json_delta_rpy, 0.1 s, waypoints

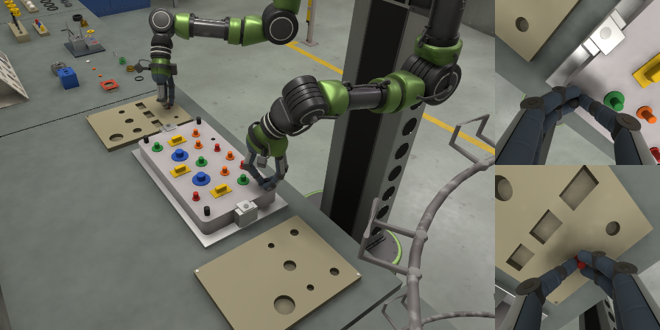R 448 -367 22, 0 0 -100, -63 -77 0, 1, tips 0 -8 145, 12 9 146, -12 10 146. L 428 132 54, 1 0 -100, 65 -76 0, 0, tips 0 9 144, 12 -5 145, -12 -9 146. Base. Camera 849 680 668, -43 -64 -64, -83 56 0

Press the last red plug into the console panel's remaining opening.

{"right": {"position": {"x": 0.4, "y": 0.4, "z": 0.8}, "grip": 0.00, "thumb": {"thumb_x": 0.0, "thumb_y": 2.5, "thumb_z": -1.1}, "index": {"index_x": 0.0, "index_y": -2.7, "index_z": -0.6}, "middle": {"middle_x": 0.0, "middle_y": -1.4, "middle_z": -0.8}}, "left": {"position": {"x": -0.7, "y": 0.6, "z": -0.5}, "rotation": {"roll": 0.1, "pitch": 0.3, "yaw": 0.0}, "thumb": {"thumb_x": 0.0, "thumb_y": 1.0, "thumb_z": 0.0}, "index": {"index_x": 0.0, "index_y": 1.3, "index_z": -0.4}, "middle": {"middle_x": 0.0, "middle_y": 1.0, "middle_z": 0.0}}, "base": {"forward": 0.1, "left": -0.4, "turn_left": 0.0}}
